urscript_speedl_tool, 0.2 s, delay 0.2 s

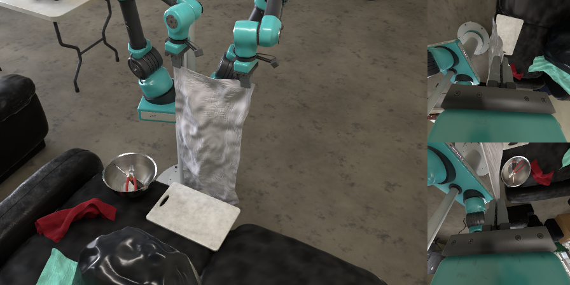R -129 827 1318, -8 100 4, -46 0 -89, 2. L 127 823 1184, 7 100 -5, -46 -1 -89, 2. Camera 2057, 1 69 73, 100 -1 0

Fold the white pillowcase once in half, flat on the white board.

speedl(in_tool([0.001, 0.112, -0.014, -0.06, 0.00, 0.00]), a=5) # right
rq_move(255) # right
speedl(in_tool([0.003, 0.111, -0.018, -0.06, 0.00, -0.01]), a=5) # left
rq_move(255) # left
